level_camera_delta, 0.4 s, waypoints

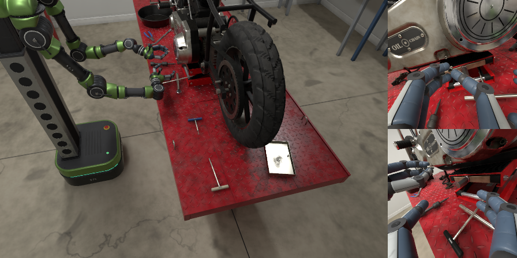R -160 1035 1409, 41 10 90, 87 24 -43, 92, tips 0 -55 146, 12 54 147, -12 54 147. L -165 974 1517, 95 13 30, 22 43 -88, 0, tips 0 6 144, 12 -14 147, -12 -8 147. Base. Camera 1906, 2 76 65, 100 -2 0

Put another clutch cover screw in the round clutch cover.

R500500500500500500501t500500500i500500500m500501500 L495462465522502477501t500497499i500503498m500501500
